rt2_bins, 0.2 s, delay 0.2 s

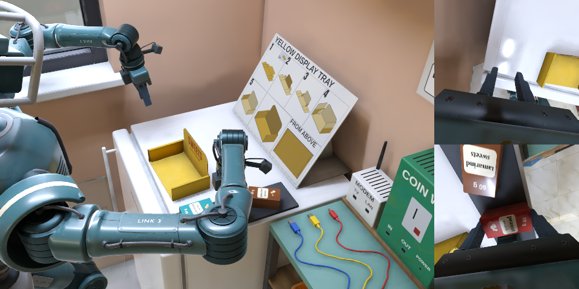R 488 -194 34, 0 0 -100, -34 -94 1, 84. L 484 238 137, 17 -4 -98, -17 -98 1, 35. Base. Camera -17 -833 893, 46 63 -63, 81 -58 1

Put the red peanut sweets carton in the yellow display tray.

0 128 128 148 128 128 128 70 128 128 128 128 128 128 173 128 128 128
